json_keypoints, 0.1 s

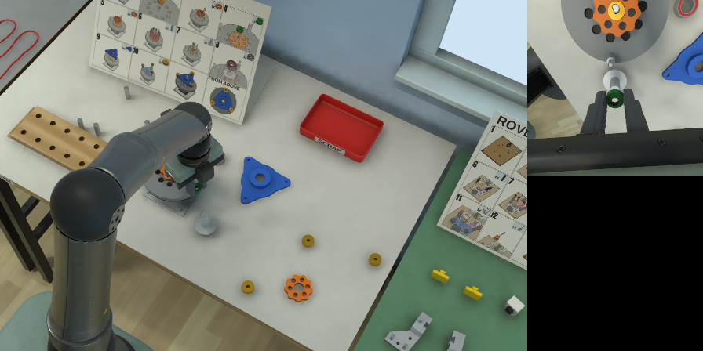R 440 26 968, 0 -1 -100, 94 -33 0, 19. Base. Camera -184 -446 2303, 46 24 -86, 51 -86 3
{"arm": {"points": [440.0, 27.2, 1087.6, 421.2, 32.8, 967.6, 458.3, 19.9, 967.6]}, "base": [0.0, 0.0, 0.000]}

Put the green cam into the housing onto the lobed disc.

{"arm": {"points": [460.1, 72.0, 1094.6, 450.4, 72.5, 974.6, 470.7, 71.6, 974.6]}, "base": [0.0, 0.1, 0.000]}
